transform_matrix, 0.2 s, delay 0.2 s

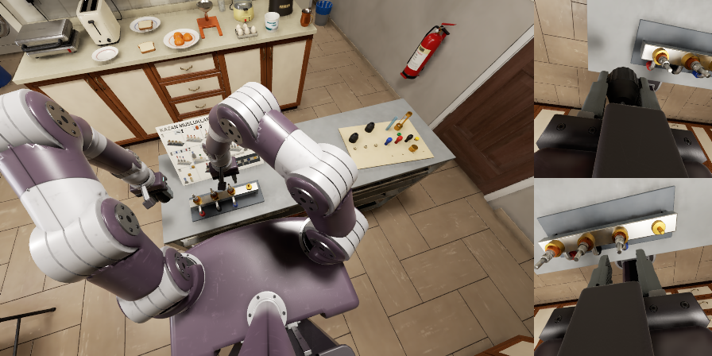R 387 34 1012, 0 0 -100, 1 -100 0, 37. L 375 275 1039, 0 0 -100, 1 -100 0, 42. Base. Camera 4 -15 1714, 45 -13 -89, -27 -96 0
right matrix: 1.000 0.010 -0.001 0.387 0.010 -1.000 0.002 0.034 -0.001 -0.002 -1.000 1.012; gripper: 0.037
left matrix: 1.000 0.006 0.001 0.375 0.006 -1.000 -0.001 0.275 0.001 0.001 -1.000 1.039; gripper: 0.042
base: 0.000 0.000 0.000

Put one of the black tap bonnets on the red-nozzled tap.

right matrix: 1.000 0.009 -0.002 0.388 0.009 -1.000 0.004 -0.010 -0.002 -0.004 -1.000 1.041; gripper: 0.056
left matrix: 1.000 0.006 0.002 0.380 0.006 -1.000 -0.003 0.224 0.002 0.003 -1.000 1.027; gripper: 0.039
